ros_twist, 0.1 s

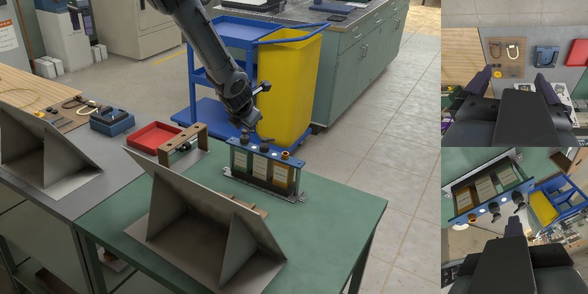R 340 -472 222, 58 29 -76, -11 95 27, 0. L 264 381 358, 0 0 -100, 0 -100 0, 94. Base. Camera -417 -1161 782, 58 62 -53, 73 -69 -1

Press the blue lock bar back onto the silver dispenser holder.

right_twist: {linear: {x: 0.016, y: -0.049, z: 0.022}, angular: {x: -0.27, y: 1.14, z: -0.56}}
right_gripper: {position: 0.000}
left_twist: {linear: {x: 0.000, y: 0.000, z: 0.000}, angular: {x: 0.00, y: 0.00, z: 0.00}}
left_gripper: {position: 0.094}
cmd_vel: {linear: {x: 0.000, y: 0.000}, angular: {z: 0.00}}
